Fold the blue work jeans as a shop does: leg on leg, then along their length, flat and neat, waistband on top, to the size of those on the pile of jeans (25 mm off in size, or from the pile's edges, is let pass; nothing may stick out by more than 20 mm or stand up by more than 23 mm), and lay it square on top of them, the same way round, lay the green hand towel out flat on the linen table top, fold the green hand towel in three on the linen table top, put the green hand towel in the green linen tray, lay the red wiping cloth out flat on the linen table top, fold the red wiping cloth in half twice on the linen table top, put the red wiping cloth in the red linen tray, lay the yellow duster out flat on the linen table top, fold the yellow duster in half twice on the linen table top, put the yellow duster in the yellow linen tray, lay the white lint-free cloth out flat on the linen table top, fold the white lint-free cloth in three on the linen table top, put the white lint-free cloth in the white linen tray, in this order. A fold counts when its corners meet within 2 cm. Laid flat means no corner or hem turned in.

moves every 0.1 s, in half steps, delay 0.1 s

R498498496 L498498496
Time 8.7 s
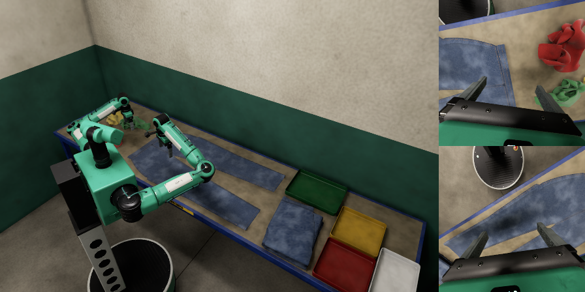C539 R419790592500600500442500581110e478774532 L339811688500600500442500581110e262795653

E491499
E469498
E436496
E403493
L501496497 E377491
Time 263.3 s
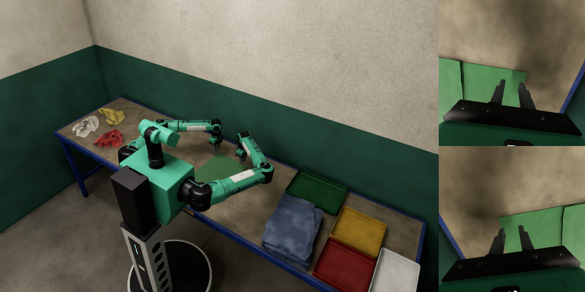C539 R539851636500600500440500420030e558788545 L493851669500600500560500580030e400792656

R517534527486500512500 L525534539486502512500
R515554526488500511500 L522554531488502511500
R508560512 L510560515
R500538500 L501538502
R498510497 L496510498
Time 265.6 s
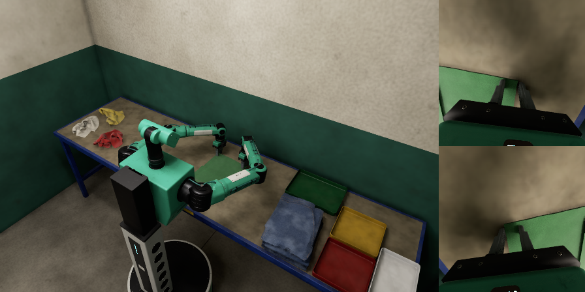C539 R542867641494600492440490421030e551797553 L497867676494600493560510579030e413799650

L499504498
R498506497498500501496 L498504497498500501496
R498504497497500502500 L497504495497500502500
R497504495495500503494 L497504495497500502496
R495504493495498503500 L497504495495500503500
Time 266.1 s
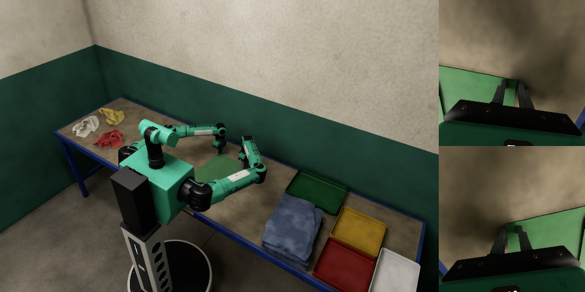C539 R542867641493599492440489421026e550797553 L497867675493599492560511579026e413799650

R495504493495498503496 L494504495495500503495
R495504493495500503500 L494504495495500503500
R495504493495500503495 L494504495495500503494
R495504493495500503500 L493504493495500503500
R495504493495500503497 L495504493495500503495
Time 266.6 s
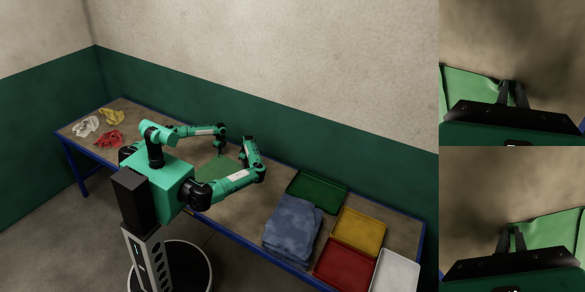C539 R541867640490599488441484421013e549797554 L497867675491599488560516579015e415800649

R495504493495500503500 L495504493495500503500
R495504493495500503497 L495504493495500503495
L494504495496500505500
R497502495497500502495 L495504496498500504500
R495502493495500503500 L494502495497500502500
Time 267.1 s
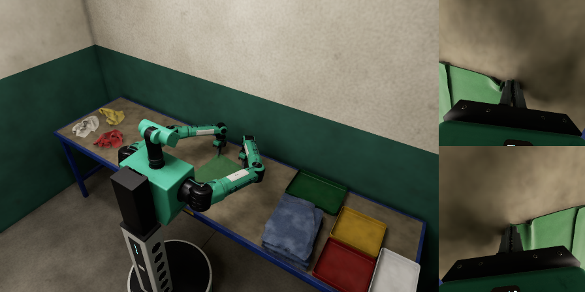C539 R541867639488598484441480422000e548798555 L496867674488598484559520578006e417800648

L494502495497500502500
R497504495
L496504498
hold
hold
hold
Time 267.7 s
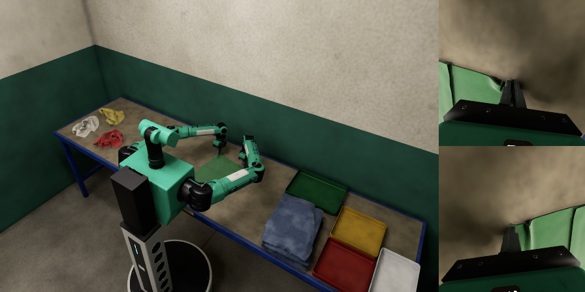C539 R540867639486598483441478422000e548798556 L496867673487598482559522578005e418800647

R499502498502500496500 L497504499503500498500
R499502498509500492500 L497502499512500492500
R499502498515500487500 L496500498516500489500
R499500498517500486500 L497502499518500487500
R500500500514500488500 L498502501516500489500
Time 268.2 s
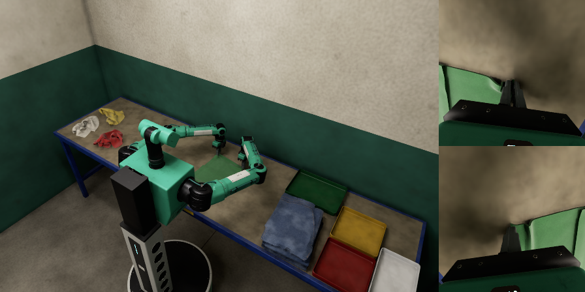C539 R540867639493599490440488421000e550798553 L496867673493599491560512579005e412800650

R502500503508500494500 L501502504
R505502507505500497500 L502502506503500498500
R507502507 L503502508503500498500
R506502505502500499500 L505502507503500498500
R506502505503500498500 L503502508503500498500
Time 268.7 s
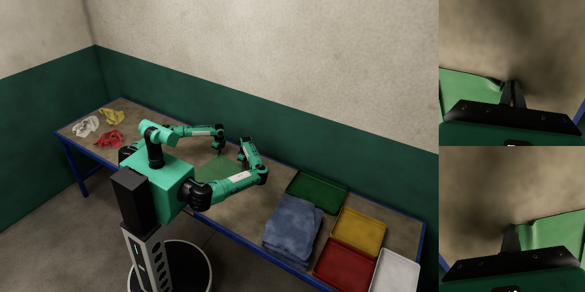C539 R541867640498600496440496420000e552797550 L497867674497600497561504580006e409800651

R505500507 L503502508
R506500508503500498500 L503500508503500498500
R506502508 L506500508
R505502507 L504502509503500498500
R503500505502500499500
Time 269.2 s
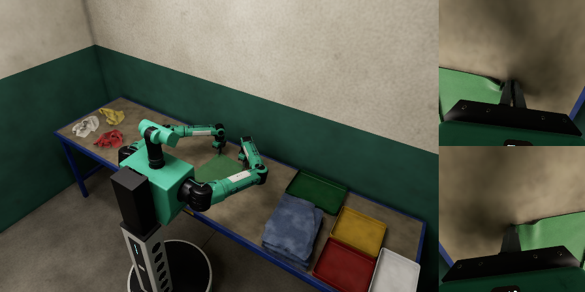C539 R543867643499600498440498420000e552797551 L498867676499600499561502580005e410800651

L499502503
hold
hold
hold
R501498497 L497496499
R501492497501500497514 L497492499502498499500
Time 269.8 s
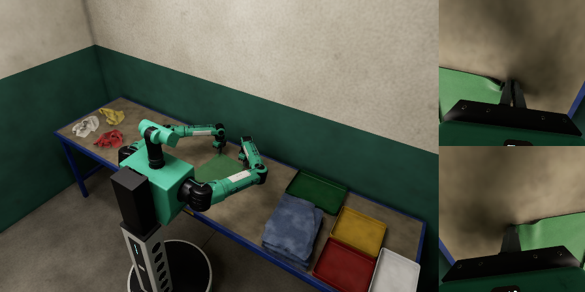C539 R543867643499600499440499420000e551797552 L499867677500600499561501579005e410800651

R499490498501500497507 L497490499
R498488497502500499503 L498488497502500499507
R495488493500500500500 L495488493501500502500
R494488492497500502508 L494490492498500504509
R493490493 L494490492497500502500
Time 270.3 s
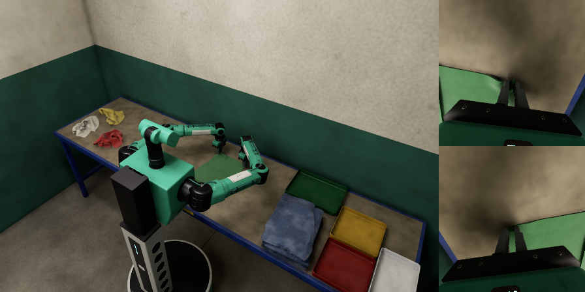C539 R543865643500600499440500420021e552796551 L498864677499600500560500580021e409799652

R493490493498500504509 L493490493497500502508
R493490490495500503500 L493490493497500502500
R495490489 L493492493497500502500
R495498493498502501500 L494498495
R498506497 L498506497498500501500
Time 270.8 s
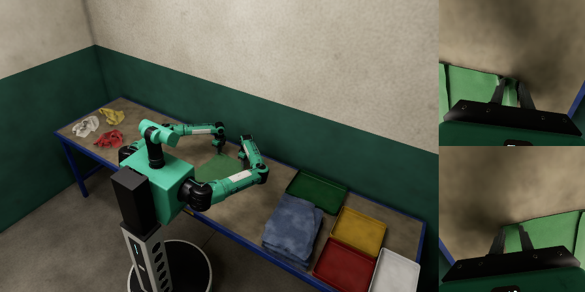C539 R542863641498600496440496420030e553795551 L497863675497600497560504580030e409798652

R499508498 L499506498
hold
hold
hold
R501496512500502500500 L505498504500504500500
R502496523500504500500 L511498509500506500500
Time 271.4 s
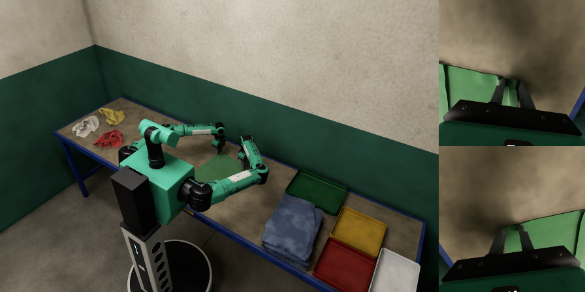C539 R542864641497600496439495421030e552796550 L497864675497600496560505580030e409799652

R500498517500504500500 L510498508
R501500504 L502500503
hold
hold
hold
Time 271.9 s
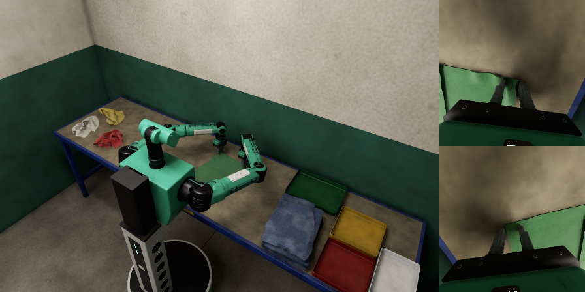C539 R542864644497600496437495422030e550796554 L499864677496600496562505578030e412799650

R499500498
hold
hold
R498500497 L501500497
R498504497 L502502499499502498500
R499508498 L502506499
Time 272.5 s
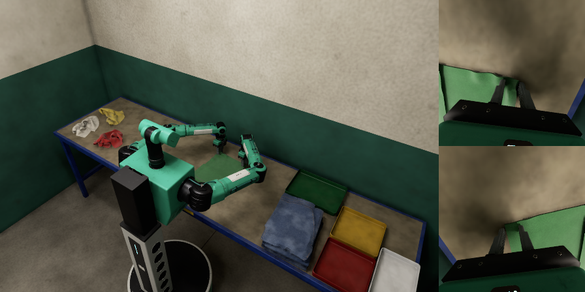C539 R542864644497600496437495422030e550796554 L499864677496600496562505578030e412799650

R497510499 L500508500
R497508499 L499508498
R499506498 L499506498
R501504497 L498504497
R501504497 L498504497
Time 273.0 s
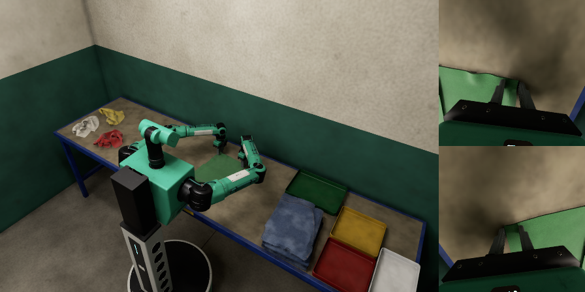C539 R542867644497600496437495422030e549798554 L499866677497600496563505578030e413800650

R501506497
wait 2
R501504497
L499502498
L499504498
hold
R499504498500500500496 L497504499500500500496
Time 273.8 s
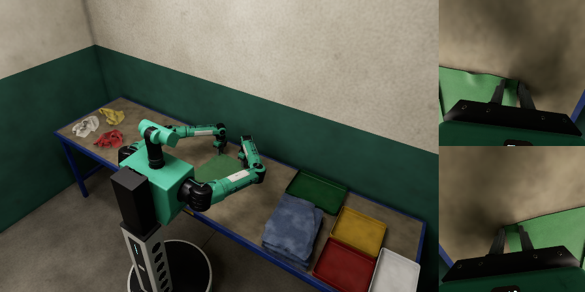C539 R542867644497600496437495422030e549798554 L499867677497600496563505578030e413800649

R498504497 L496504498
R497504495498500501495 L496502498501500502495
R498502494 L497504495
R498504494498500501496 L497504495500500500496
R495504493
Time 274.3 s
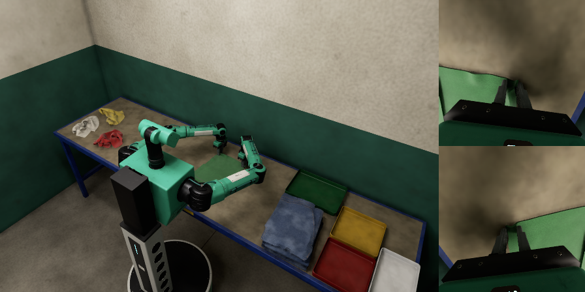C539 R542867644497600496437495422018e549798554 L499867676496600496563506578017e413800649

R495502493500500500494 L495504496500500500496
hold
R497504495497500499496 L495504496500500500495
R497504495 L494504495
R497504495500500500496 L495504496500500500497
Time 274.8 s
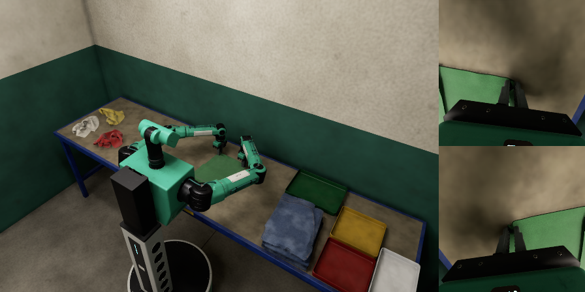C539 R541867643497600495437494422011e550798553 L498867676496600496563506578010e412800650

R495504493 L495504496
L495504496498500501500
R497504495498500501500 L495504496
R497504495 L497504495
hold
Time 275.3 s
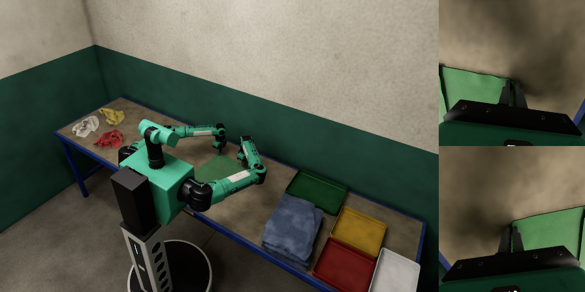C539 R541867642496600495437494423005e550798553 L498867675496600495563506578008e412801650

hold
L496502498
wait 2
R494488492502500499500 L494490495502500499500
R491472487502500496500 L492474491505500497500
R490454485505498494500 L486456487507498495500
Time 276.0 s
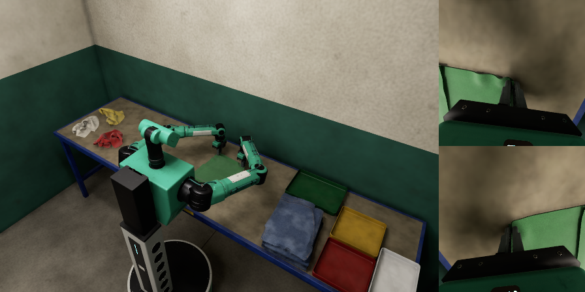C539 R540866642496600495437494423005e551798552 L498866675496600495563506577007e410801651

R487444482508498494500 L486446483507500495500
R484444477508500494500 L481444479508500494500
R483446475507500495500 L480446478508500494500
R478450472505500494495 L477450474508500494500
R474454467507500493500e520476476 L477454470508500494500
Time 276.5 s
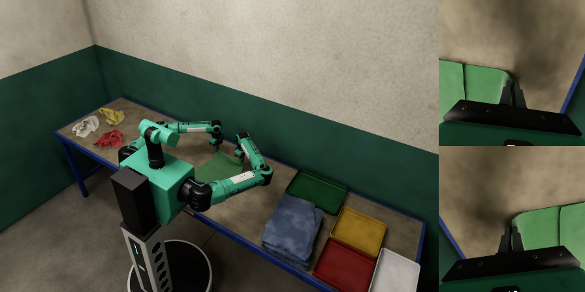C539 R536851636502600502437503422005e557793545 L493852670502600503563496578006e400796655

R473458465508500494500 L472458466507500493500e465482512
R472460463508502494500 L471462464507500493500
R470466460508502494500 L469466463507500495500
R468472457507500493500 L467470460507502495500
R467474455505500494500 L467472460508502494500
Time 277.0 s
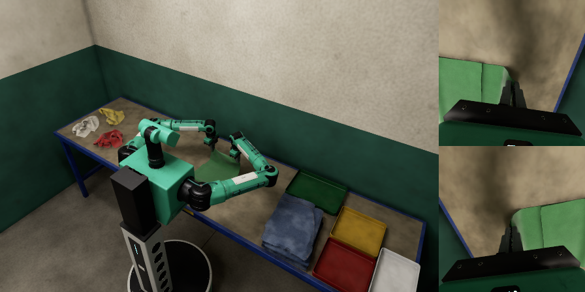C539 R529841626508599510437513423003e563787537 L486842660508599511562487577006e389792659

R465478453505500494500 L466478458508500494500
R465482453508500494500 L466482458505500494500
R465486453508500494500 L465486456505500494500
R464490452505500494500 L465492456507500495500
R464494452507500493500 L465494456508502494500e472496502
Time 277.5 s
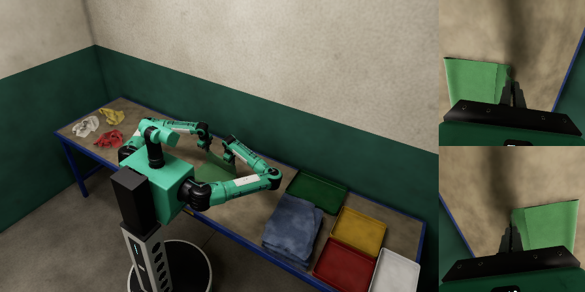C539 R520836614514598517438522424003e566785530 L477837649514597518562477576006e380791660

R464498452507502493500 L463500457508502494500
R464502452507502493500 L462504456508500494500
R464508452507500493500 L465508456507500495500
R464510452507500493500 L465510456505500494500
R465514453507500495500 L465514456507500493500
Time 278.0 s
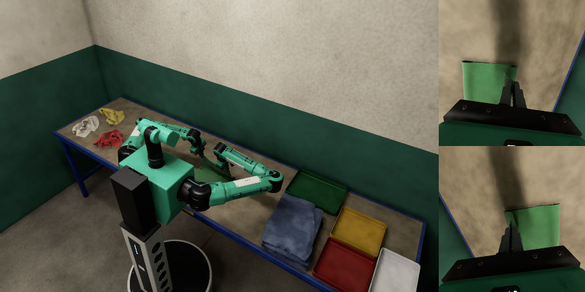C539 R510837602520595524440532427003e568786526 L468838637520595524561469573006e372792660

R467520455508500494500e499510498 L463520457508500494500
R469526456507500493500 L467524460508500494500
R469528458507502493500 L469528463508500494495
R470532460507502493500 L471534464508502494500
R472538463509500492500 L472538466508502494500
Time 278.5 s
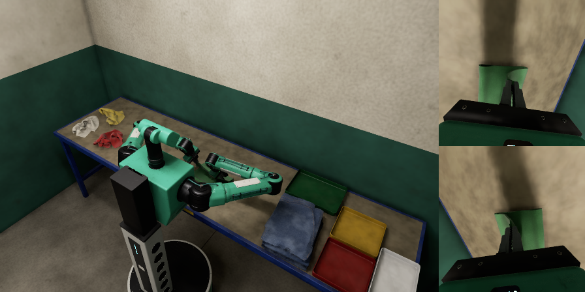C539 R501844590526592531441540430003e567790526 L459844627526591531559459570003e367797659

R477542467509500492500 L474542469510500493500e488526494
R480546470507500493500 L476546473510500493500e490528492
R482550474507500493500 L481548476508500494500
R485552479507500493500 L485550481508500494500
R491542484507500493500 L488542486508500494500
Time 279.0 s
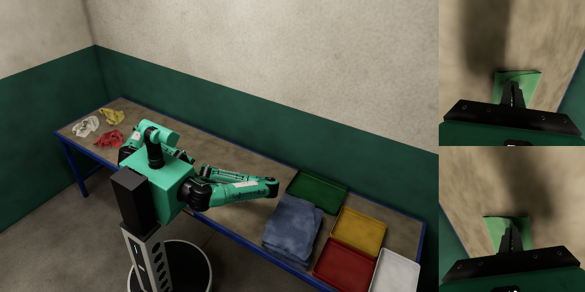C539 R496856583532587538444549433003e564800528 L453857619532587538556451566003e364805657

R495528489 L492530491507500495500
R497516492 L495516496
R499506496501502497500
hold
R502500499500500500500
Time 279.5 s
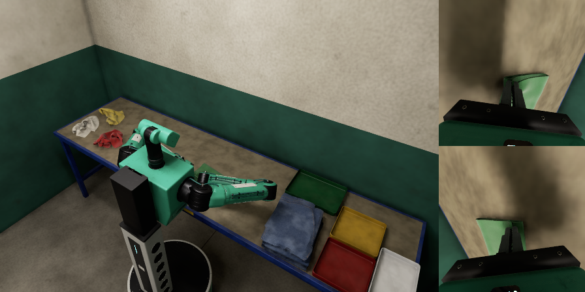C539 R494862581534585540445553435003e562806529 L452862618534585541555447565003e363810655

hold
hold
R494498499 L494500499
R487498499497500499515 L491500497498500501514
R489498498493500505506 L491500497495500506506
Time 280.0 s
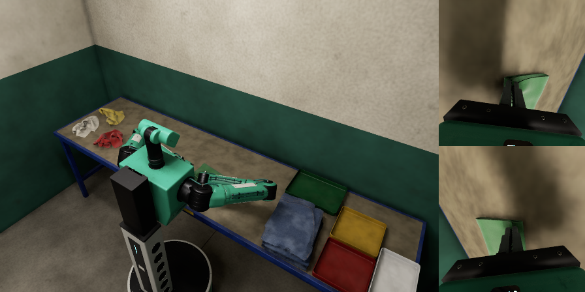C539 R493862581534585540445553435003e562806529 L451863617534585541555447565003e362810655

R493498497487500509508 L495498496488500511506
R498498497485500513500e508484494 L499496496485500513500
R498496497485500513518 L498496497485500513508
R498496497486500512500 L498496497486500512500
R495496493486500512500 L497496495486500512500
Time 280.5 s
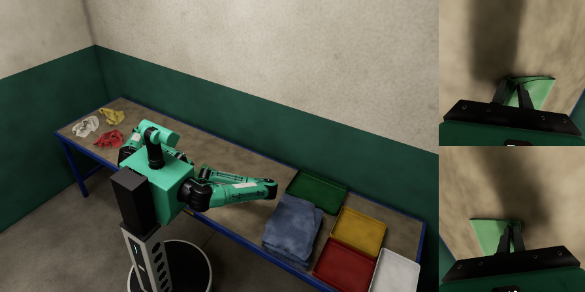C539 R492861580525592530441539429008e563804529 L450862617525592530559461570026e362808656

R492496488490500510500 L492496488490500510500
R489498484492500506517 L488496486493500507500
R486498483493500505500 L486498483493500505500
R486498483493500505500 L486498483493500505503
R486498483495500506500 L485498481493500505500
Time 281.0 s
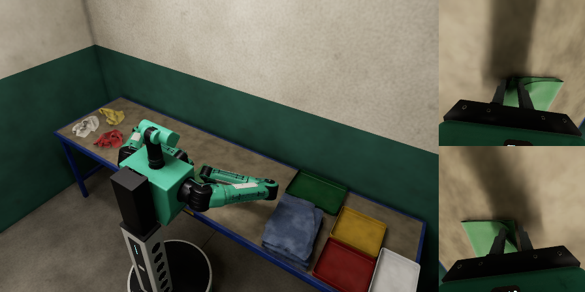C539 R490861577519596522439529427028e564804528 L448862614518596522562471573026e363807656

R485498481496500505500 L485498481496500505500
R485496481495500503500 L485498481496500505500e501494502
R486494483493500505505 L486496483493500505500
R489482488491500508500 L489482488490500507500
R492470491486500512500 L492468491486500512505
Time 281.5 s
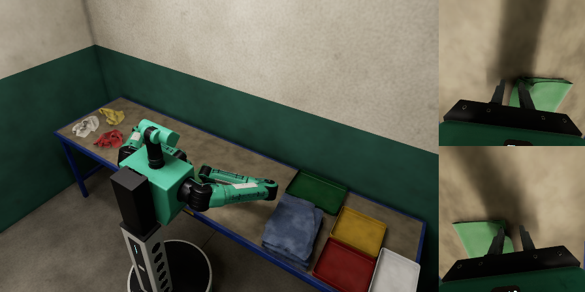C539 R486860573514598516437521425033e563805528 L444861609514598516563479574029e363806656

R493460493485500513500 L494460492486500515500
R493460493485500513500 L495460493485500513500
R494460492485500513500 L495460493485500513500
R495462493486502512503 L494464492486500512500
R497476495490500507500 L498476494491500508500
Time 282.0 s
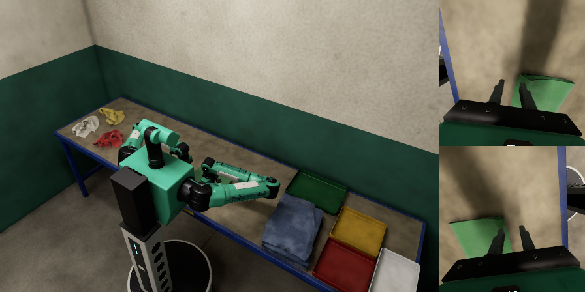C539 R484850571502600502436503423033e565800527 L442851608502600503565497576034e365801658

R498492497497500502495 L498490497497500502503
hold
L499500498500500500497
hold
hold
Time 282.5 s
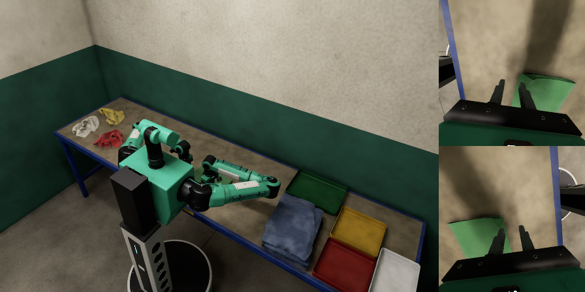C539 R484848571500600500435500424032e565798527 L442849608500600500565500576032e365800658

hold
R516506516500500500497 L513504515500500500496
R531512534500500500490 L531510534500500500490
R544516553500500500494 L550512551
R552520564500500500495 L561514560502498499494
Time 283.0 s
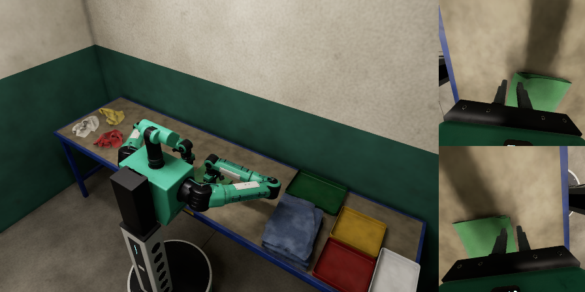C539 R489850576500600499435500424022e566798526 L447851613499600500565501576022e366800658

R555522566 L563514563
R558522567502500499492e502496499 L562518564
R556530563e499500503 L558526562
R550540558e496508505 L551536557
R533544538e495516506 L535542539
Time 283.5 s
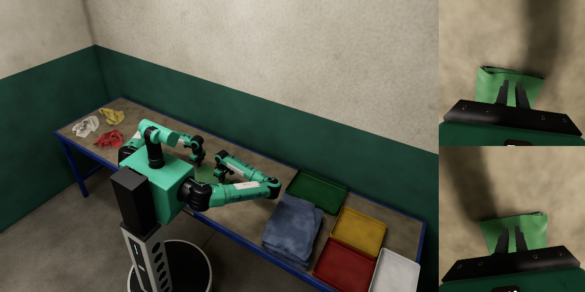C539 R504858594500600499435500424014e566798525 L463857630499600500564500577016e374801658

R515538519 L516538520502500499503
R503520505 L503522505
L500504500502500499497
hold
R499500498
